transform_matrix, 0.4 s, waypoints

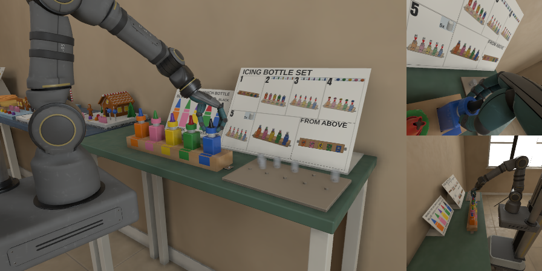R 451 -45 113, 0 1 -100, 71 -70 -1, 26, tips 12 21 104, 20 59 105, 5 59 105. Base. Camera -97 -661 329, 62 74 -28, 76 -65 -4
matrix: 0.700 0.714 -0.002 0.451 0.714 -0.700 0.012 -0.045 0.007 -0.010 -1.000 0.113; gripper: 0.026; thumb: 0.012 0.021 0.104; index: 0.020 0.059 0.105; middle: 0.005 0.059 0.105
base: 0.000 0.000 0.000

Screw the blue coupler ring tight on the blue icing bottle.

matrix: 0.990 -0.138 -0.004 0.452 -0.138 -0.990 -0.001 -0.047 -0.004 0.001 -1.000 0.112; gripper: 0.011; thumb: 0.014 0.035 0.100; index: 0.019 0.052 0.103; middle: 0.005 0.052 0.103
